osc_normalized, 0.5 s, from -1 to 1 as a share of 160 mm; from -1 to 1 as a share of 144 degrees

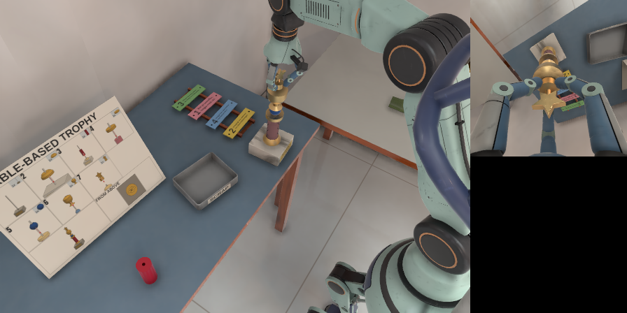R 493 -176 293, 0 0 -100, 84 54 0, 22, tips 0 -19 146, 16 10 145, -17 9 145. Base. Camera 131 526 976, 36 -49 -79, -81 -59 0

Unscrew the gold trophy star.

[0.000, 0.000, 0.002, 0.001, 0.001, 0.423, 0.89, 0.000, 0.000, 0.000, 0.000, 0.000, 0.000, 0.000, 0.000, 0.000, 0.000, 0.000, 0.000]
